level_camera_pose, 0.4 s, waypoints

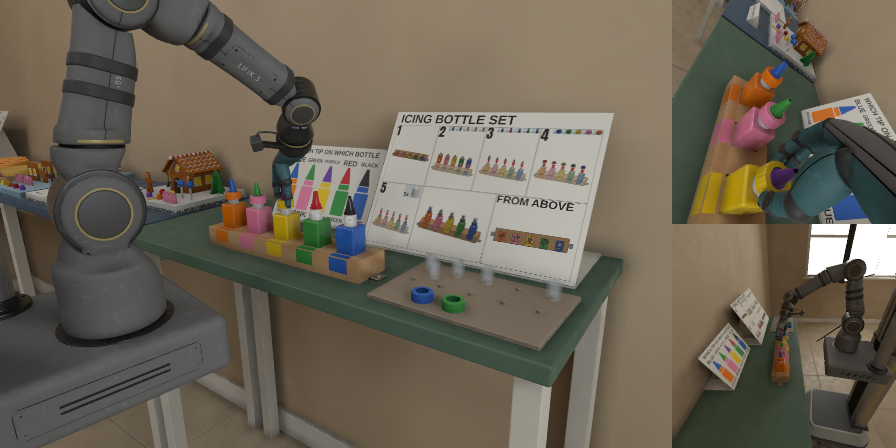R -108 214 926, 0 100 -1, -32 1 95, 26, tips 12 19 104, 20 58 105, 6 58 105. Base. Camera 329, -1 28 96, 100 4 0
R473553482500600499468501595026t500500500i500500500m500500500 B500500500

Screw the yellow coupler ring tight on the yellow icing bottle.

R473554481499600500549500587011t502516496i499494498m500493498
